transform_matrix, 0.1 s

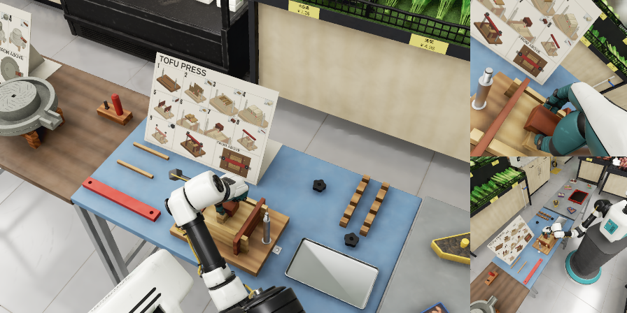R 471 -327 124, 0 0 -100, 50 -87 0, 39, tips 15 19 125, 24 73 126, 6 73 126, -10 43 56, -22 41 51. Base. Camera -233 -2 1228, 58 -29 -76, -50 -87 -4
matrix: 0.867 0.499 0.002 0.471 0.499 -0.867 0.003 -0.327 0.003 -0.002 -1.000 0.124; gripper: 0.039; thumb: 0.015 0.019 0.125; index: 0.024 0.073 0.126; middle: 0.006 0.073 0.126; ring: -0.010 0.043 0.056; little: -0.022 0.041 0.051
base: 0.000 0.000 0.000

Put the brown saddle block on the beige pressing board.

matrix: 0.867 0.499 0.001 0.471 0.499 -0.867 0.004 -0.327 0.003 -0.002 -1.000 0.124; gripper: 0.057; thumb: 0.015 0.008 0.125; index: 0.024 0.084 0.126; middle: 0.006 0.085 0.126; ring: -0.010 0.042 0.058; little: -0.021 0.039 0.054
